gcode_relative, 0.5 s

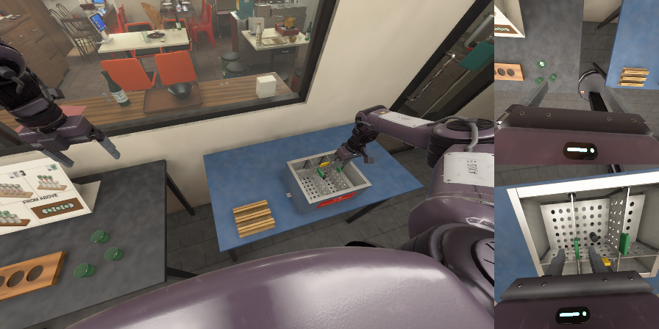R 481 -574 197, 0 0 -100, -3 100 0, 45. L 514 328 482, 0 0 -100, 0 -100 0, 110. Base. Camera 129 -20 839, 58 -15 -80, -24 -97 0

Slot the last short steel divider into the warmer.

T1 G91 G1 X-7.7 Y24.8 Z71.9
T2 G91 G1 X-0.5 Y0.0 Z0.2
